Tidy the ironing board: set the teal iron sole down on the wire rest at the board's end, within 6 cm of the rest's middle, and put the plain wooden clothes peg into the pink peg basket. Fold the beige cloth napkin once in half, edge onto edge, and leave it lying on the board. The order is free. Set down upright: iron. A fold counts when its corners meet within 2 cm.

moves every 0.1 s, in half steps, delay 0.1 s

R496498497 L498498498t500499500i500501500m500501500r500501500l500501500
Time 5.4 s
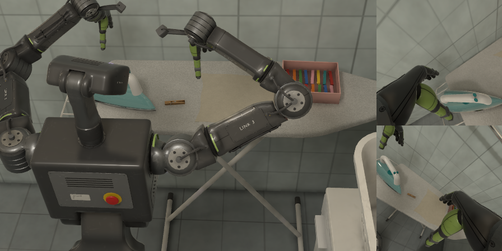C546 R497756570500600500508500600096t515488623i521606624m504606625r487607622l472604602e554742511 L419775631500600500493500400096t515512623i521394624m504394625r487393622l472396602e355764579

L499504496500504500500t500489501i500512501m500512500r500512500l500509505
L499516494500512500500i500513501l500508504
L499530494500520500500t500485501i500513501m500512500r500512500
L502538492500526500500t500487500i500511500m500512500r500512500l501510504
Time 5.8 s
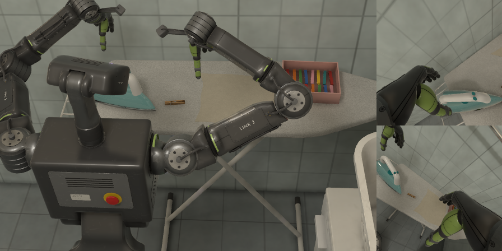C546 R497756570499600500508500600096t515488623i521606624m504606625r487607622l472604602e554742511 L419777630500600500487500401081t515502624i521407625m504405625r487404622l472404607e354765579

L504544491500528498500t500495501i500502500m500501500r500507500l500505502
L504546491500530498500t500484500i500509500m500505500r500506500l500505501
L504546489498532500500t500496500i500501500m500501500r500503500
L504544491498530500500t501484498i500509499m500507499l500502500
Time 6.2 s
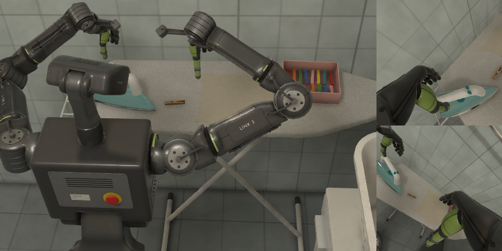C546 R497757570499600500508500600096t515488623i521606624m504606625r487607622l472604602e554742511 L420787629500600500466500406060t515488625i521415626m504411625r488413622l473412609e350773578

L504538491500526500500t500505500i500499500m500503500
L502528492500518500500t500506500i500499500m500502500
L499516496500510498500
L498506498500504498500
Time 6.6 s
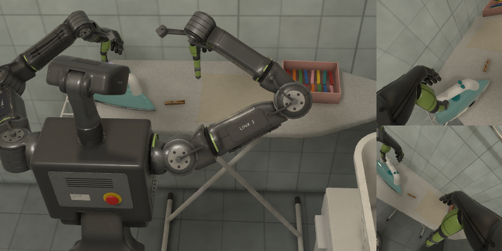C546 R497757570499600500508500600096t515488623i521606624m504606625r487607622l472604602e554742511 L421795627500600500450500413058t515489625i521416626m504415625r488415622l473413609e347779577

hold
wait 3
L496496497
L497496495
hold
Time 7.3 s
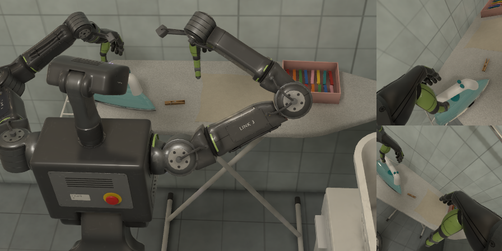C546 R497757570499600500508500600096t515488623i521606624m504606625r487607622l472604602e554742511 L421795627500600500449500414060t515491625i521416626m504415625r488415622l473413609e346780577

hold
L496500499
L496516499
L496534497
L496546497
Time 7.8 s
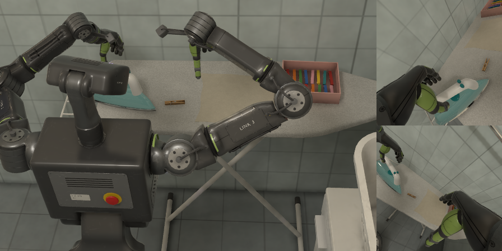C546 R497756570499600500508500600096t515488623i521606624m504606625r487607622l472604602e554742511 L421797627500600500449500414060t515491625i521416626m504415625r488415622l473413609e346781577

L496550499
L496546497
L498540498e493516495
L498522498
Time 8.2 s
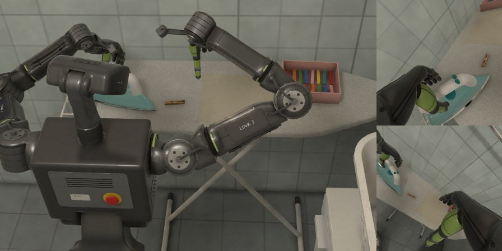C546 R497757570499600500508500600096t515488623i521606624m504606625r487607622l472604602e554742511 L421807627500600500450500414060t515491625i521416626m504415625r488415622l473413609e344787575

hold
hold
Lt500496500i500504500m500505500r500505500l500504500
hold
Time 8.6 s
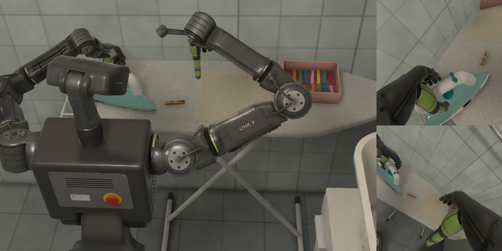C546 R497756570499600500508500600096t515488623i521606624m504606625r487607622l472604602e554742511 L421810627500600500450500414060t515491625i521416626m504415625r488415622l473413609e343787574

Lt500495500i500505500m500505500r500505500l500504500
Lt500496500i500505500m500505500r500505500l500504500
Lt500496500i500505500m500505500r500505500l500504500
Lt500496500i500505500m500505500r500505500l500504500
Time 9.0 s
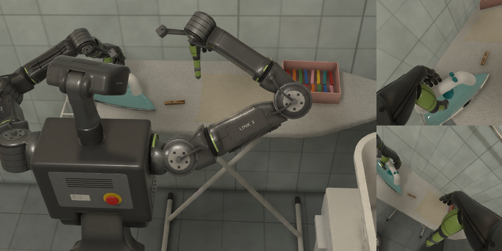C546 R497756570499600500508500600096t515488623i521606624m504606625r487607622l472604602e554742511 L421810627500600500450500414048t515485625i521422626m504422625r488422622l473420609e343787574

Lt500496500i500506500m500505500r500505500l500504500
Lt500496500i500506500m500505500r500505500l500504500
Lt500496500i500506500m500505500r500505500l500504500
Lt499495500i500501500m500505500r500505500l500504500
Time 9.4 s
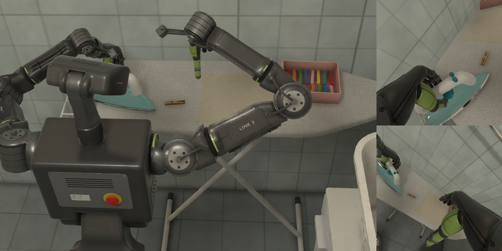C546 R497757570499600500508500600096t515488623i521606624m504606625r487607622l472604602e554742511 L421810627500600500450500414037t516481625i521428626m504428625r488428622l473425609e343787574

Lt499495500m499500500r500505500l500504500
Lt500495500m500499500r500501500l500505500
Lt500495500l500505500
Lt500495500l500505500
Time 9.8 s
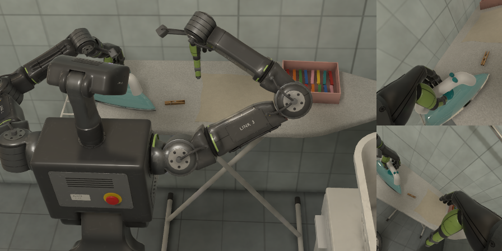C546 R497757570499600500508500600096t515488623i521606624m504606625r487607622l472604602e554742511 L421810627500600500449500414031t515475625i521429626m504429626r487431622l472430609e343787575

Lt500495500l500505500
Lt500495500l500505500
Lt500498500l500506500
Lt501490497i500507499m500503499r500503499l500498500
Lt502480493i500513497m500506498r500504499
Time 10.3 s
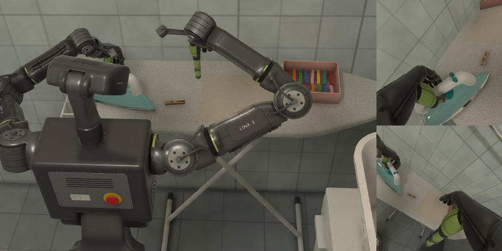C546 R497756570499600500508500600096t515488623i521606624m504606625r487607622l472604602e554742511 L421810627500600500449500414027t515471625i521428626m504428626r487430622l472436610e343787574

L498498498500500500500t503472488i499517495m500508497r500505499
L498498498t503473489
Lm500508498l500502499
Lr501505499
hold
Li500516496
L496494497
L496476499
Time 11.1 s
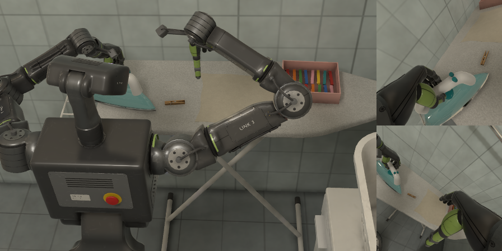C546 R497757570499600500508500600096t515488623i521606624m504606625r487607622l472604602e554742511 L421810627500600500449500414024t515469624i521430625m504430625r488431622l472435609e343787574

L496456499500502500500
L491444502502510498500
L483458505500520500500t501477491i500514496m500506498r500503499
L474482509500528500500t501492497m500503499
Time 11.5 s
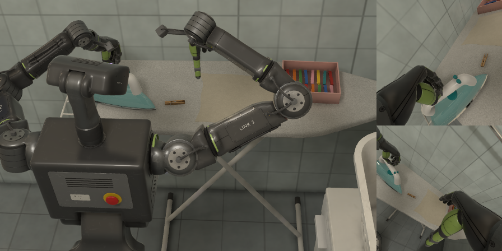C546 R497756570500600500508500600096t515488623i521606624m504606625r487607622l472604602e554742511 L420803628500600500445500417000t517450617i521441623m504437623r488435621l472435609e343784575

L469492512500534498500i500507498m500503500r500502500
L467500512500536498500t498513507i500498502m500500503r499503501l500504501
L469498510500534500500t498512507i500499502m500500503
L481498504500520500500t498509505i500500501m500502501r500503501l500504500
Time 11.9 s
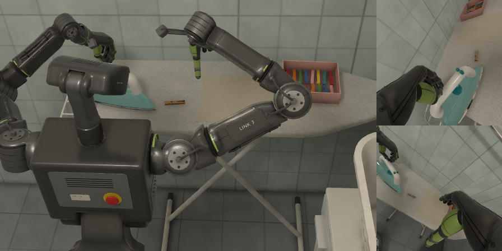C546 R497757570499600500508501600096t515488623i521606624m504606625r487607622l472604602e554742511 L413802631500600500426500433000t516454621i521440624m504439625r488438621l472437609e340784574

Lt500500501i500503500m500505500r500505500l500506500
Lt500496500i500504500m500505500r500505500l500506500
Lt500502500i500499500m500498500r500498500l500499500
L503488496t500521500i500485500m500484500r500488500l500485500
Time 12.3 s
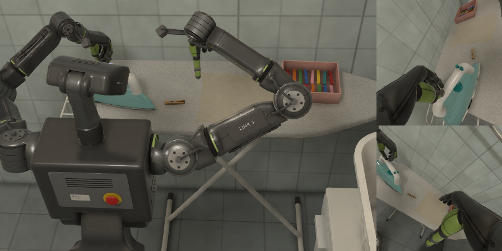C546 R497756570499600500508500600096t515488623i521606624m504606625r487607622l472604602e554742511 L412802631500600500422500438000t515458624i521443625m504443625r487443622l472443609e339784573

L509476494500498500500t500531500i500475500m500478500r501480500l500474500
L512476492500492500500
L512486492500486500500m500488500r500489500l501488499
L514496491500478500500r500492500l500495499
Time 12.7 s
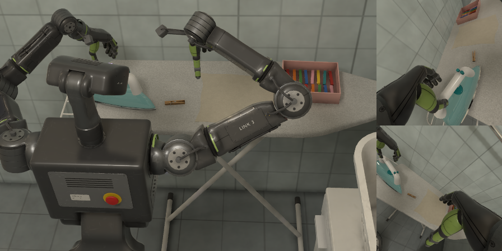C546 R497756570500600500508500600096t515488623i521606624m504606625r487607622l472604602e554742511 L414798630500600500424500434050t515486625i521419625m504422625r488424622l472419610e341782574

L516498491500470500500
L518500489500466500500
L518500489502466500500
L514498491502472500500
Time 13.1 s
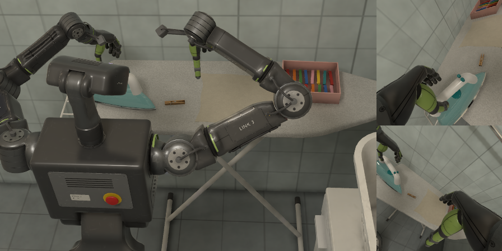C546 R497756570500600500508500600096t515488623i521606624m504606625r487607622l472604602e554742511 L418798628500600500441500419056t515489624i521418625m504418625r488418622l472416609e342782575

L511498494500478500500
L505498495500486500500
hold
hold
